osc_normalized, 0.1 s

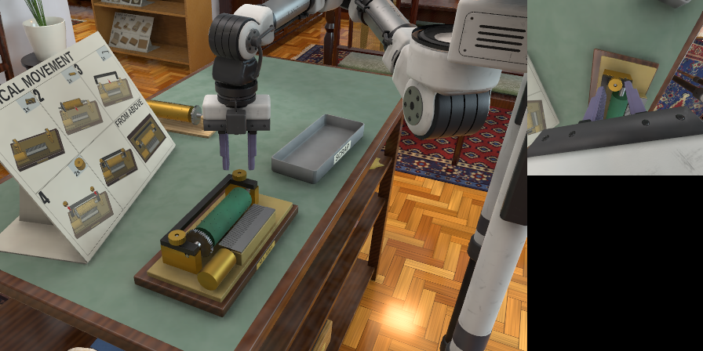R 553 108 952, 0 0 -100, -89 -45 0, 34. Base. Camera 172 767 1391, 38 -76 -52, -89 -45 0

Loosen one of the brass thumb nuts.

[-0.001, 0.001, -0.032, -0.002, 0.000, -0.020, 0.38, 0.000, 0.000, 0.000]
